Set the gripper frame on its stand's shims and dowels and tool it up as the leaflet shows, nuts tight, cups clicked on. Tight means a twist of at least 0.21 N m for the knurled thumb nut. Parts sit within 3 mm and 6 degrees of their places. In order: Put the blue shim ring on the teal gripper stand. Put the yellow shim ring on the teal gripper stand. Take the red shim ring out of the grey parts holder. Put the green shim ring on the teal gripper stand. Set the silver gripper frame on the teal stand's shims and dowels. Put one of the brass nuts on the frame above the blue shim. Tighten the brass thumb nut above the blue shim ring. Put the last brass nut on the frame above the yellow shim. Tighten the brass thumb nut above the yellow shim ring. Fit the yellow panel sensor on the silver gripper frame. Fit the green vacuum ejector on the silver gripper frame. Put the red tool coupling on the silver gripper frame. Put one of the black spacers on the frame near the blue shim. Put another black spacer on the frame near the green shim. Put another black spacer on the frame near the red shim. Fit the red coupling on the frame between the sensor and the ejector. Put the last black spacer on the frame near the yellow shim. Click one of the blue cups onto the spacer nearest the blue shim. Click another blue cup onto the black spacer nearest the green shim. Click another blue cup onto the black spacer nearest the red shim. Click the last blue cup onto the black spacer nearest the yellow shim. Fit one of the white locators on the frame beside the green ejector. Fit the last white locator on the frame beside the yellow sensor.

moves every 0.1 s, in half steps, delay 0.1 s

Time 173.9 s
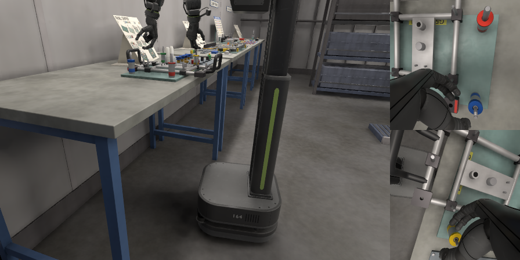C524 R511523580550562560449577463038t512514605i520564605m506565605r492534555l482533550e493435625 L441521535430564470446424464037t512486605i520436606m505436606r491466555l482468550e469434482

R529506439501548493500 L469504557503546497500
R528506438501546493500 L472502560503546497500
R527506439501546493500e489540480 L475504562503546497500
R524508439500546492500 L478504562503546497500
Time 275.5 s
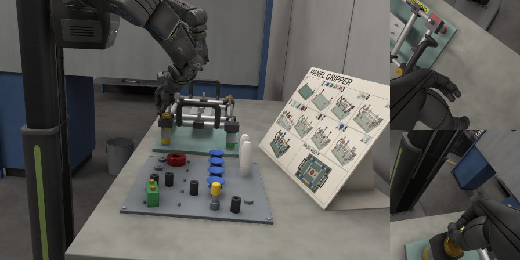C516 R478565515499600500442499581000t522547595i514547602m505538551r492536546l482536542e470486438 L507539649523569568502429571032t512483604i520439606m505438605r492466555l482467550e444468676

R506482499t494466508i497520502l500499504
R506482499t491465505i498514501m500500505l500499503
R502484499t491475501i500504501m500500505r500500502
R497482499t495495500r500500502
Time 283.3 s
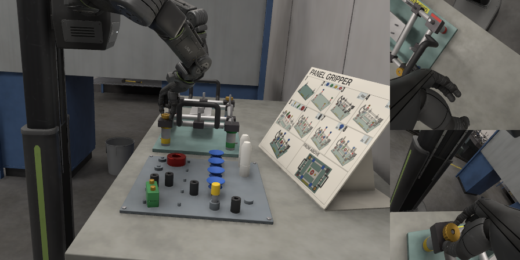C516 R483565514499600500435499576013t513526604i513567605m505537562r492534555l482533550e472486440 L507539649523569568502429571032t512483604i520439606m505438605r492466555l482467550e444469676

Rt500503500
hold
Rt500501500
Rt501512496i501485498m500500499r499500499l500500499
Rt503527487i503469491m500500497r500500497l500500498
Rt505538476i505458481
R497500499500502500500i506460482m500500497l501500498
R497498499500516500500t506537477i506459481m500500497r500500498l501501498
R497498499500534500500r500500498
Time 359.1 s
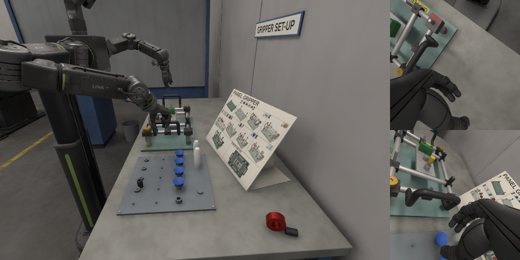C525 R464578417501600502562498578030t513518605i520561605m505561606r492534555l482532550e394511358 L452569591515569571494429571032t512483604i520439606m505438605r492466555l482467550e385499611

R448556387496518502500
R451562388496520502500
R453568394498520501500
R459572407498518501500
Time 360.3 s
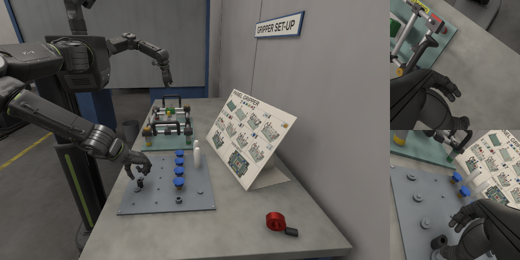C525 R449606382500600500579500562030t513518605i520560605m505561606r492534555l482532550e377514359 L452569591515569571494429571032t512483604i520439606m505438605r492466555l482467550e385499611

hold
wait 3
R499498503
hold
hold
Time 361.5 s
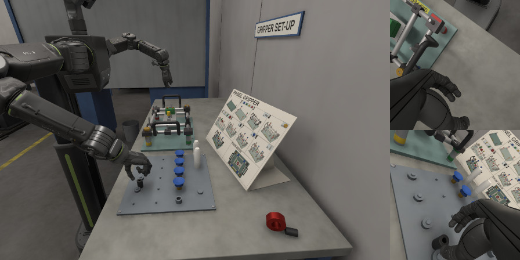C525 R449607382500600500579500562030t513518605i520560605m505561606r492534555l482532550e377514359 L452569591515569571494429571032t512483604i520439606m505438605r492466555l482467550e385499611

R497526499
R497524499t500504500i500497500m500497500
R498516501t500506500i500495500m500494500
R498510501i500495500
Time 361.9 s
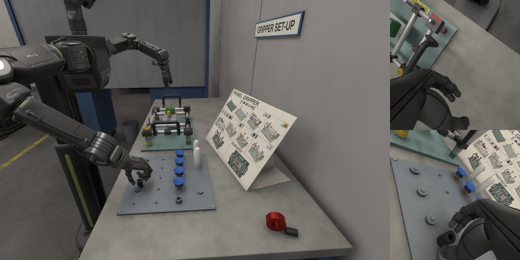C525 R449612382500600500579500562029t513518605i520560605m505560606r492534555l482532550e379517358 L452569591515569571494429571032t512483604i520439606m505438605r492466555l482467550e385499611

R498504501t500505500i500495500m500494500
Rt500505500i500495500m500494500
Rt500505500i500495500m500494500
Rt499500500i500495500m500499500
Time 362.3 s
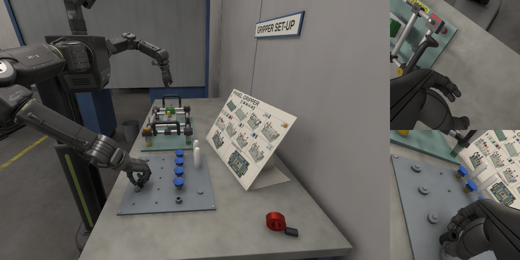C525 R449613382500600500579500562015t513525605i520553605m505553606r492534555l482532550e380518358 L452569591515569571494429571032t512483604i520439606m505438605r492466555l482467550e385499611

Ri500494500m500500499
R498498501t500506498i499498499m500496498
R498490501t501512497i499498499m500494498r500500498l500501499
R498478501l500500498
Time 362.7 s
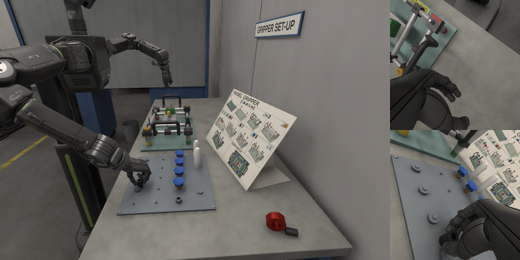C525 R449613383500600500579500562014t512524605i520550606m505552606r492534555l482532550e380518358 L452569591515569571494429571032t512483604i520439606m505438605r492466555l482467550e385499611

R501458502500498500500r500500497
R503440507500494500500i499497499l501500498
R514422522500492500500r500500498l501500498
R524412540500488500500t501510497i499496498m500493497r500500498
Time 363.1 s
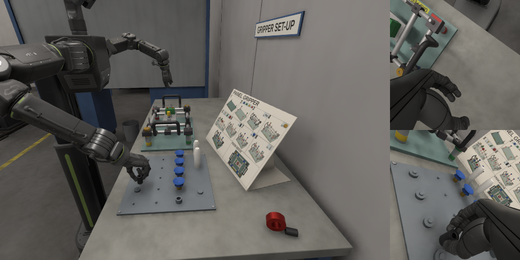C525 R450607383500600500578500563013t513526605i520551606m505552606r492534553l482532548e378515359 L452569591515569571494429570032t512483604i520439606m505438605r492466555l482467550e385499611

R536408561500486500500t501511497i500495498r500500498l500500498e508476499
R543410577500484500500t501512496m500492497r500500498
R547418591502484499500r500500498l500500498
R545426601502484499500r500500498l500501498
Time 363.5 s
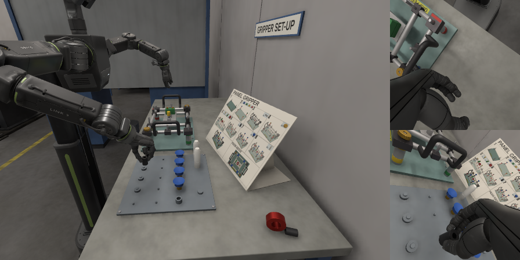C525 R455592392500600500573501569012t513526605i520551605m506552606r492534550l482533545e379510358 L452569591515569571494429571032t512483604i520439606m505438605r492466555l482467550e386498611

R542434608502484499500
R540440614500484500500
R535446618500484500500t501512497r500501499l500501499
R529450620502486499500
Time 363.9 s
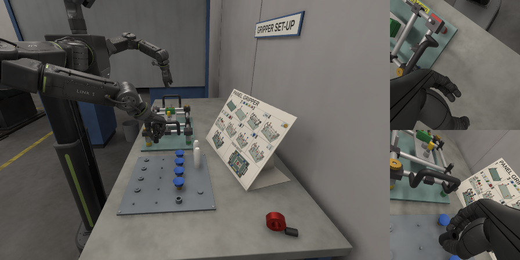C525 R463580410500600500566500575012t513526604i521551605m506552606r492534549l482534544e389510358 L452569591515569571494429571032t512483604i520439606m505438605r492466555l482467550e386498611

R522456624502486499500
R515460627502484499500
R509464629502484499500r499501499l500501500
R503468630502484499500
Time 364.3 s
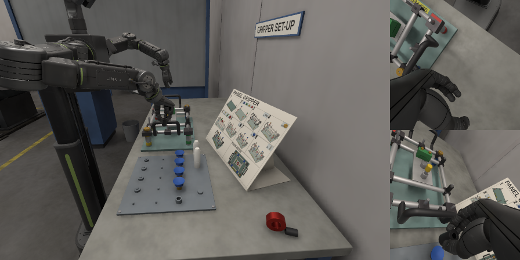C525 R468572431499600500559501581012t513526605i521551605m506552606r492535548l482534543e405512360 L452569591515569571494429571032t512483604i520439606m505438605r492466555l482467550e386498611

R495472631502484499500
R489476632501484497500e612510555
R481478631501484497500e611508567
R475482631500484500500e610506576
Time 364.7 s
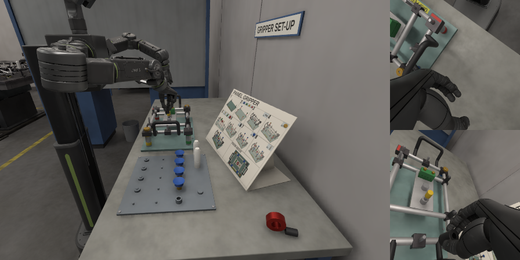C525 R468567457500600500550500587012t513526605i521551605m506552606r491536547l482535543e429515370 L452569591515569571494429571032t512483604i520439606m505438605r492466555l482467550e386498611

R468486630500484500500e606508586
R461492629502484499500e599510596
R455496625502484499500e590510600
R447500622502484499500e582510606
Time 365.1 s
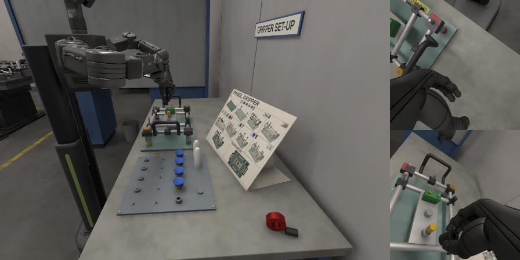C525 R463565477500600499542501591012t513526605i521551605m506552606r491536547l482535543e443516382 L452569591515569571494429571032t512483604i520439606m505438605r492466555l482467550e386498611

R441504618502484499500
R436510616502484499500
R429518612502484499500m499492496r500501500
R426526605502486499500
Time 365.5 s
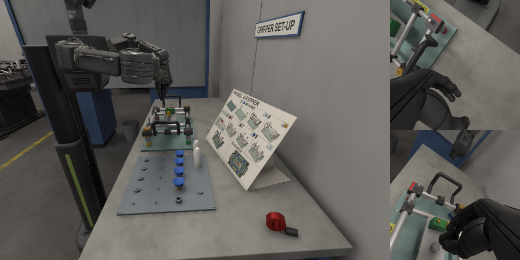C525 R454566498500600499533501594012t513526605i521551605m506552606r491536547l482535543e456518402 L452569591515569571494429571032t512483604i520439606m505438605r492466555l482467550e385499611

R427534592501486502500
R435540575501488502500
R449546553502488499500e506534567
R464546533502492499500
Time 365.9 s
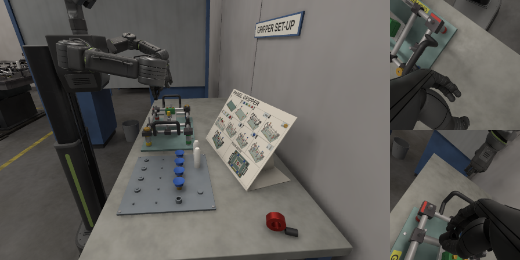C525 R441572517500600499524501597012t514526605i521550605m505551605r491536547l482535543e462526425 L452569591515569570494429571032t512483604i520439606m505438605r492466555l482467550e385499611

R480538515502494499500
R491526504
hold
R498506496
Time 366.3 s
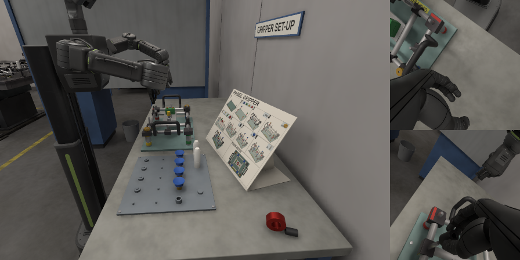C525 R438578520500600500521500598012t514526605i521550605m505551605r491536547l482535543e462529428 L452569591515569570494429571032t512483604i520439606m505438605r492466555l482467550e385499611

hold
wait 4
R498498496
R498498495
hold
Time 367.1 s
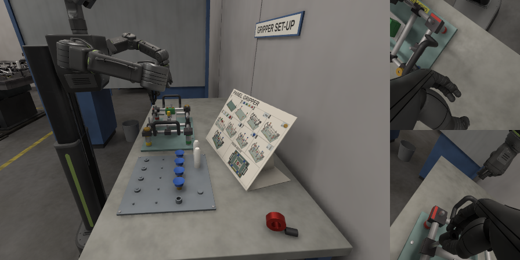C525 R438579520500600500521500598012t514526605i521550605m505551605r491536547l482535543e462530428 L452569591515569570494429571032t512483604i520439606m505438605r492466555l482467550e385499611

hold
hold
R497506499498500496500
R497512499497500493500
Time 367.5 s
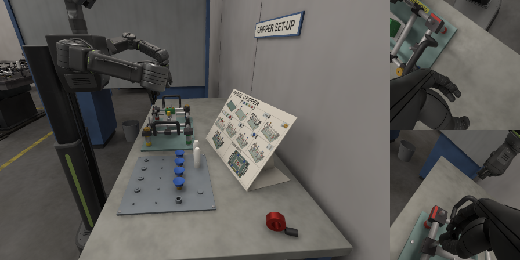C525 R437579520500600500521500598012t514526605i521550605m505551605r491536547l482535543e462530427 L452569591515569570494429571032t512483604i520439606m505438605r492466555l482467550e385499611

R496518500497500493500
R496520500498500495500
R497526497
R498530496
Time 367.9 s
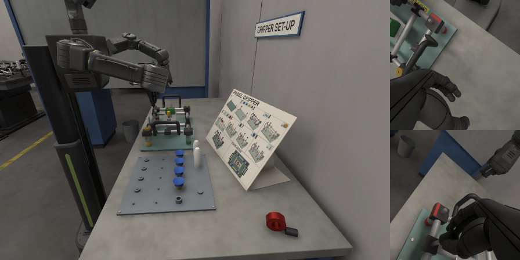C525 R437583520504600498521501598012t514526605i521550605m505551605r491536547l482535543e461532429 L452569591515569570494429571032t512483604i520439606m505438605r492466555l482467550e385499611

R498536496
R497540499
R497538499
R497530497
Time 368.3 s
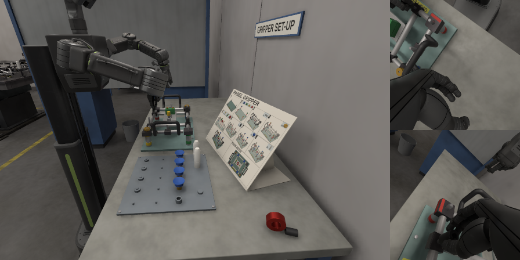C525 R437588520504600498521501598012t514526605i521550605m505551605r491536547l482535543e460535429 L452569591515569570494429571032t512483604i520439606m505438605r492466555l482467550e385499611

R498518496
hold
hold
hold
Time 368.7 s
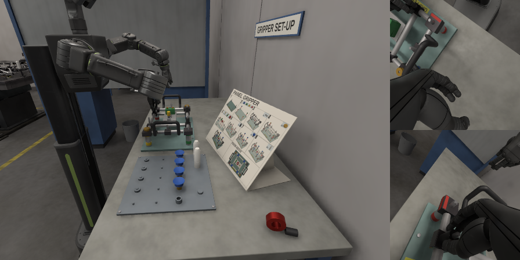C525 R437592520504600498521501598012t514526605i521550605m505551605r491536547l482535543e459538429 L452569591515569570494429571032t512483604i520439606m505438605r492466555l482467550e385499611

R499498498t500506499i499498500m500496499 L495496504496496500500
R499496498t500499500i500499500m500499500 L495494513490490498500
R499486498i500501500m500501500 L490490526482482495500
R498476496t500499500i500502500m500502500 L488488538477476493500
R502456495500504500500t500499500i500503500m500502500e510470498 L484486547473470492500
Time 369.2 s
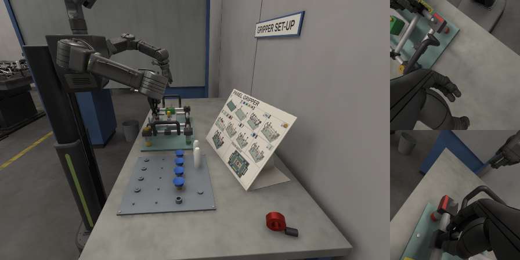C525 R437590520504600498521501598015t514524605i521551605m505552606r491536547l482535543e460537429 L451568594512574566488435575032t512483604i520439606m505438605r492466555l482467550e379501613

R508440488500510500500t500501500i500499500m500499500e512460492 L485486550471468493500
R526428471500518500500t500496500i500504500m500504500r500500501l500500501 L483486551471466493500
R543424448500524500500t499491499i500510499m500510499r500498503l500498502 L483486551470466491500
R561428425501530502500t499486499i500516500m500515499r500497504l501497503 L483484551470466491500
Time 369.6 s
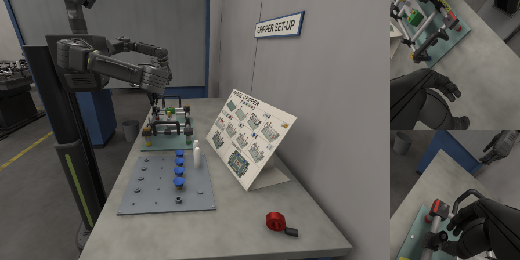C525 R440580517504600498528501596019t514523605i521554605m505555606r491536548l482535543e461530424 L448567603503584554470450581032t512483604i520439606m505438605r492466555l482467550e370505614

R571434407501534502500t499483499i500519500m500518499r500499504l500499503 L482484554468466492500
R575444397501536502500t500486500m500514500r500500503l500500502 L482486554468466492500
R574450391500536500500i499508500r500500503l500500502e466456388 L482486554468466492500
R570458386500538500500e455462389 L482488554470466491500
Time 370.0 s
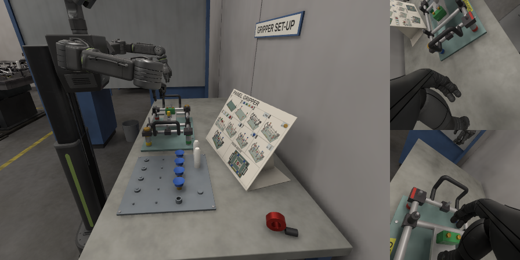C525 R452569502502600498546500589056t513505605i521574605m506574605r491534552l482533547e458522406 L445565612499593536451468581032t512483604i520439606m505438605r492466555l482467550e362509615

R567462380500538500500t500499500r500499502e443466387 L480486555471466493500
R563466376501536502500r500500502l500500501e432468392 L480486555471466493500
R560470373501536502500l500500501 L481486552471466493500
R554472371501536502500l501500501 L482488549471468493500
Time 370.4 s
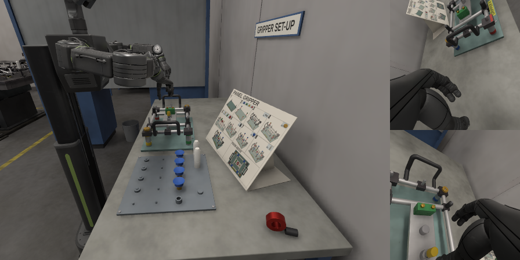C525 R464563482501600499564500576060t513503605i520576605m506576605r492534555l482533548e447517386 L442563621497598517434485574032t512483604i520439606m505438605r492466555l482467550e358511615

R549476369500536500500l501500501 L485490544475472493500
R543480365500538500500l501500501 L487492534480478494500
R535482362500538500500l500500501 L490494522487486495500
R527486359500538500500 L494496511
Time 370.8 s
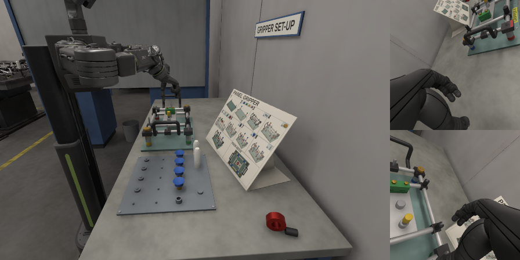C525 R472559463501600499578500563060t513503605i520576605m506576605r492534556l482533549e435514374 L440561628499600503424497565032t512483604i520439606m505438605r492466555l482467550e357512614

R521492359500536500500 L497498503497496499500
R512498365500534500500 L497498499500498500500
R504502376500532500500
R497508394500526500500
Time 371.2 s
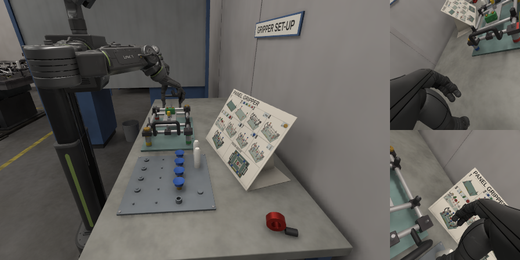C525 R476557436500600500591500542060t513503605i520576605m506576605r492534556l482533550e411512362 L439561629500600500421500562032t512483604i520439606m505438605r492466555l482467550e356512614

R492514418500522500500
R491516445498516501500
R493518468498510501500
hold
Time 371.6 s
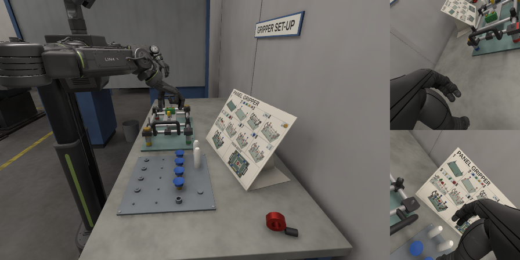C525 R475560423500600500595500530060t513503605i520576605m506576605r492534556l482533550e402511359 L439561629500600500421500562032t512483604i520439606m505438605r492466555l482467550e356512614

R499506494500502500500
hold
hold
hold
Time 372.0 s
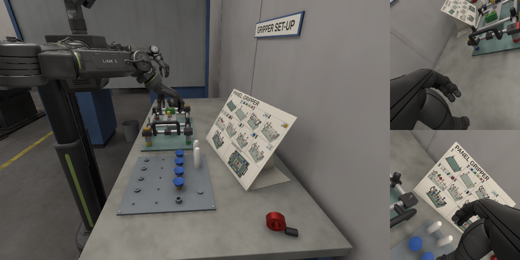C525 R476561421500600500596500529060t513503605i520576605m506576605r492534556l482533550e402511359 L439561629500600500421500562032t512483604i520439606m505438605r492466555l482467550e356512614

hold
hold
R498500501
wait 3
R497498499
B500494501
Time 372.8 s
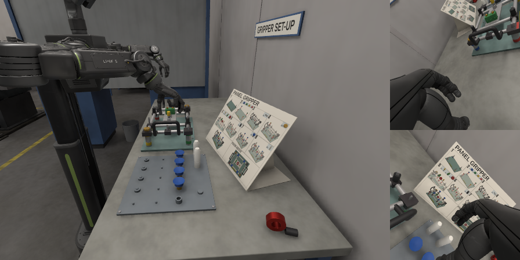C525 R475561422500600500596500529060t513503605i520576605m506576605r492534556l482533550e402511359 L439561629500600500421500562032t512483604i520439606m505438605r492466555l482467550e356512614

B501483504
L499496494 B502471507
B503460510
B504450511
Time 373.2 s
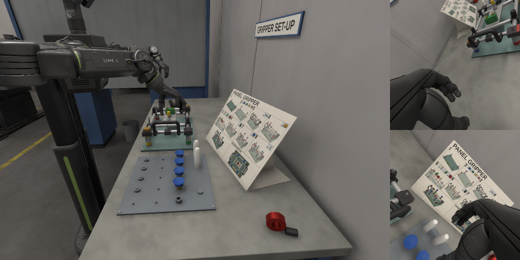C525 R478561416500600499595500530060t513503605i520576605m506576605r492534556l482533550e405511354 L439562623500600499420501561032t512483604i520439606m505438605r492466555l482467550e356512608

B505443513
B505438514
B505436515
B505437515
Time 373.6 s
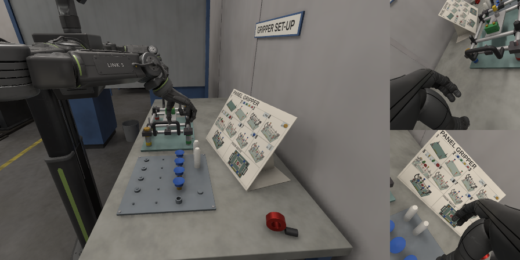C525 R488561396500600500594500534060t513503605i520576605m506576605r492534556l482533550e416511333 L441561601500600500418500557032t512483604i520439606m505438605r492466555l482467550e359512586

B505440514
B504445513
B504452511
B503462509
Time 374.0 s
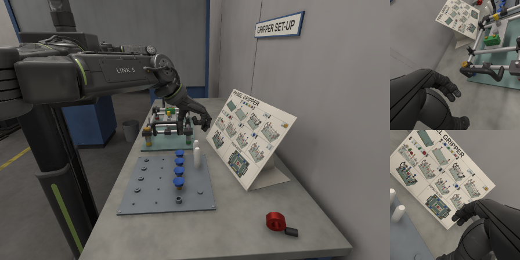C525 R499561377500600500593500538060t513503605i520576605m506576605r492534556l482533550e430511311 L444561581500600500416500554032t512483604i520439606m505438605r492466555l482467550e362512561

B502473506
B501485504
hold
hold
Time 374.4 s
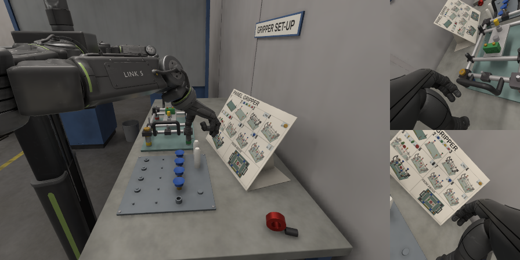C525 R504561370500600500592500539060t513503605i520576605m506576605r492534556l482533550e437511301 L445561572500600500415500553032t512483604i520439606m505438605r492466555l482467550e364512549

hold
hold
hold
hold
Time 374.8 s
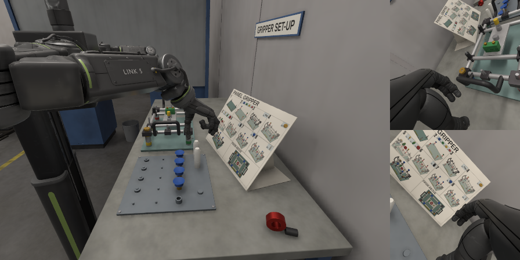C525 R503561371500600500592500539060t513503605i520576605m506576605r492534556l482533550e437511301 L444561574500600500415500553032t512483604i520439606m505438605r492466555l482467550e364512549

hold
hold
hold
R503490497497502499500
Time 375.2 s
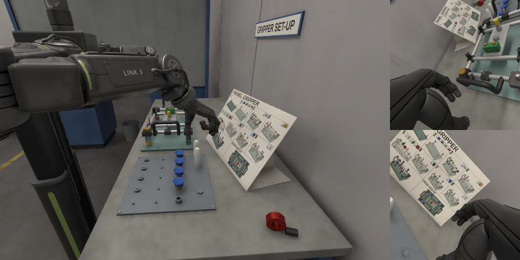C525 R503561371500600500592500539060t513503605i520576605m506576605r492534556l482533550e437511301 L445561573500600500415500553032t512483604i520439606m505438605r492466555l482467550e364512549

R509484491497506497500
R528482483493510494500
R545488473489514494500
R569498463483520492500
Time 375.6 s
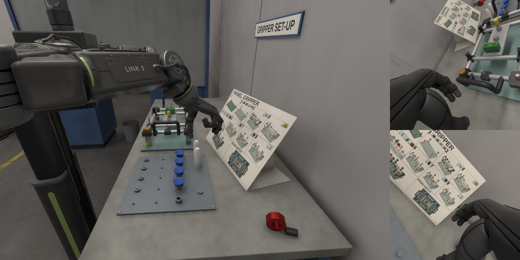C525 R506559369502600497593499536060t513503605i520576605m506576605r492534556l482533550e438511301 L445561573500600500415500553032t512483604i520439606m505438605r492466555l482467550e364512549

R585512456479524492500
R600526449476528491500
R605540445472532491500
R606552444470534491500
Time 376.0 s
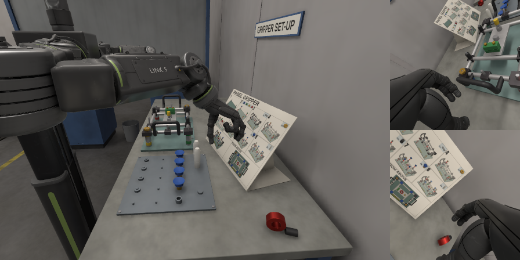C525 R522561361505599485597499522060t513503605i520576605m506576605r492534556l482533550e446512304 L445561573500600500415500553032t512483604i520439606m505438605r492466555l482467550e364512549

R605560445468534492500
R599570447469532494500
R594580452471532498500
R585592456470532500500e582540577
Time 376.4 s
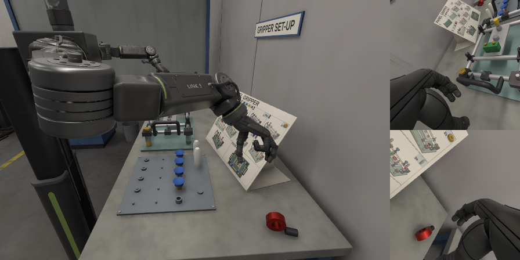C525 R540572351502594467600499502060t513503605i520576605m506576605r492534556l482533550e459517312 L445561573500600500415500553032t512483604i520439606m505438605r492466555l482467550e364512549

R577600461470532500500e579540585
R559602470470530502500e567546586
R543598479475526502500e559550588
R525584487480520504500
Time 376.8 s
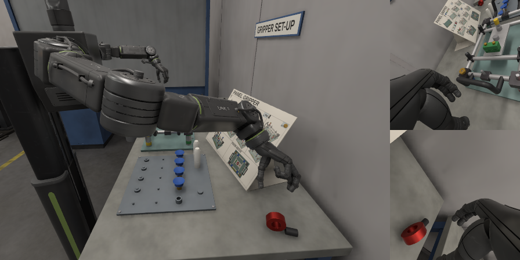C525 R553589345492587452599500484060t513503605i520576605m506576605r492534556l482533550e473524326 L445561573500600500415500553032t512483604i520439606m505438605r492466555l482467550e363513549

R512570492484516503500
R505548496490510502500
R499532498494506501500
R499516498
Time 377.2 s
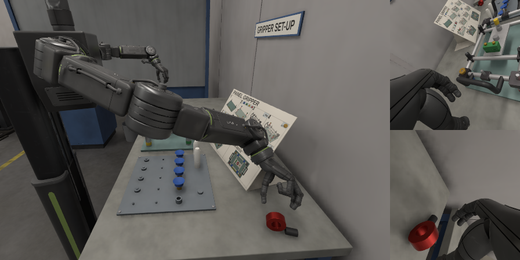C525 R555600343485583446597500474060t513503605i520576605m506576605r492534556l482533550e479531337 L445561573500600500415500553032t512483604i520439606m505438605r492466555l482467550e363512549

hold
hold
hold
R501510497500502500500
R502520495
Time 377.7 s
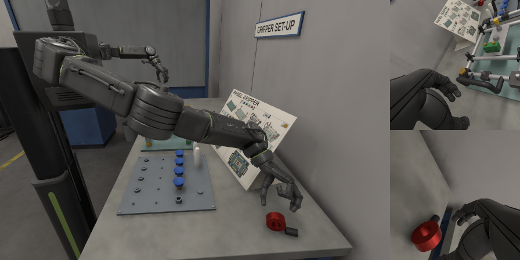C525 R556601343485582445597500474060t513503605i520576605m506576605r492534556l482533550e479533339 L445561573500600500415500553032t512483604i520439606m505438605r492466555l482467550e363512549

R500530496
R500534496
R499536498
R499536498
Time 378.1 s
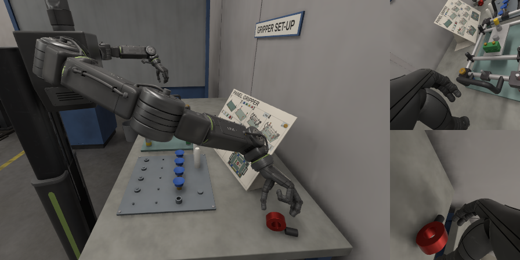C525 R556606343484582445596500473060t513503605i520576605m506576605r492534556l482533550e480535341 L445561573500600500415500553032t512483604i520439606m505438605r492466555l482467550e363512549

R497532499
R497530499t500502500i500498500m500497500
R497520499t500504500i500496500m500495500
R498512501t500504500i500496500m500495500
